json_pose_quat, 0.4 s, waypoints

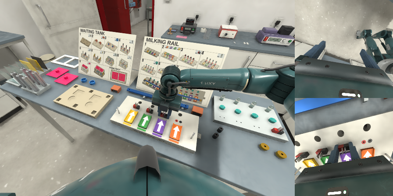R 426 -77 44, 0 0 -100, -37 -93 0, 31. L 217 472 205, 0 0 -100, -19 -98 0, 110. Base. Head 0 45. Camera 110 0 474, 70 0 -71, 0 -100 0
{"right": {"position": [0.426, -0.077, 0.044], "rotation": [0.002, -0.982, 0.188, -0.001], "gripper": 0.031}, "left": {"position": [0.217, 0.472, 0.205], "rotation": [0.001, -0.995, 0.096, 0.002], "gripper": 0.110}, "base": [0.000, 0.000, 0.000], "head": [-0.002, 0.791]}

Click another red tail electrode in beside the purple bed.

{"right": {"position": [0.425, -0.078, 0.044], "rotation": [0.002, -0.982, 0.188, 0.000], "gripper": 0.046}, "left": {"position": [0.217, 0.471, 0.206]}}
